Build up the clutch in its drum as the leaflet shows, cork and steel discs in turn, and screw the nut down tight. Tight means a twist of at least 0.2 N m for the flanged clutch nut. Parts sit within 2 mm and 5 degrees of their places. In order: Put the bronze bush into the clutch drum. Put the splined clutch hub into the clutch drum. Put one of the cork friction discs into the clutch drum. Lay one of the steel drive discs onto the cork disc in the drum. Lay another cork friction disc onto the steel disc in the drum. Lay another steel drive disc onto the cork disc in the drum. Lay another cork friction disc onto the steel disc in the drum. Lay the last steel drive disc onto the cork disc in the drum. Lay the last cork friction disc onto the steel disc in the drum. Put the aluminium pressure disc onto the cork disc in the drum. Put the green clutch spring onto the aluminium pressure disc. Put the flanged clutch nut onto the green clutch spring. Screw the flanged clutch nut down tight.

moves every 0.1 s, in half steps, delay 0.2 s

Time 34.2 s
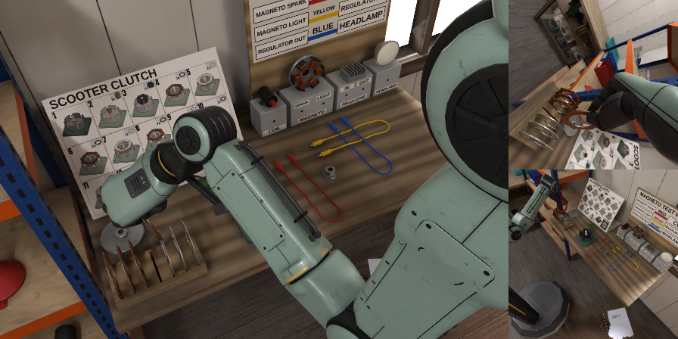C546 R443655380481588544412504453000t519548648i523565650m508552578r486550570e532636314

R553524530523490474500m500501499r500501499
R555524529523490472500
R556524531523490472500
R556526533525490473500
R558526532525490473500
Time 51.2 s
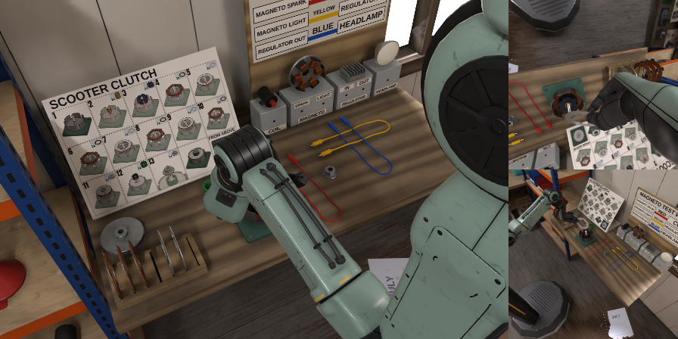C546 R489671409512549587456581461000t519549648i523564650m508553576r486551568e541637305

R514556504528488475500
R504564501526488477500
R501566498523488480500
R501556496513492488500
R501544496505496496500
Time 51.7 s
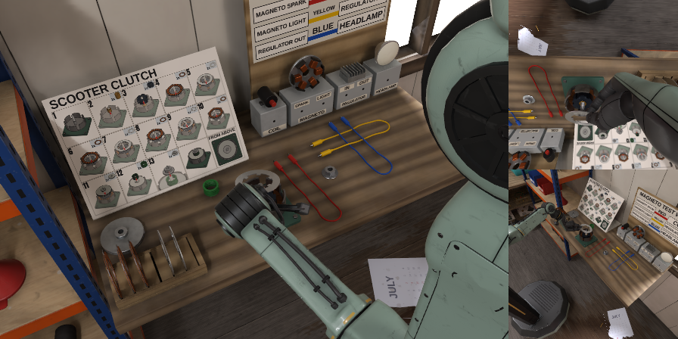C546 R492683411510525596478595477000t519549648i523564650m508554576r486552567e545637299

R501524498
R502510499t504514495
hold
R500500500
hold
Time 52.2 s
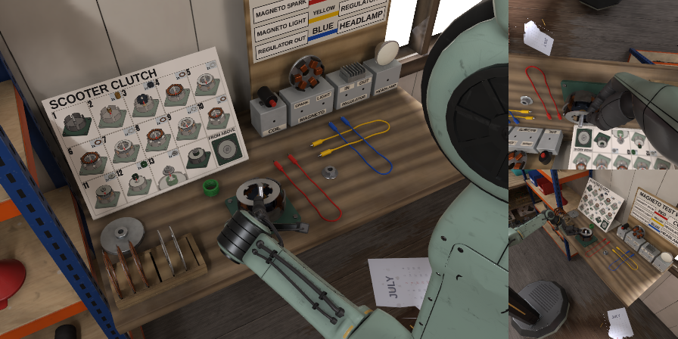C546 R493691411509521597482596481000t520549648i523564650m508554576r486552567e546637298

hold
R502504499502506501500
R502510499505510503500
R502510501505510503500
R502506501505506503500
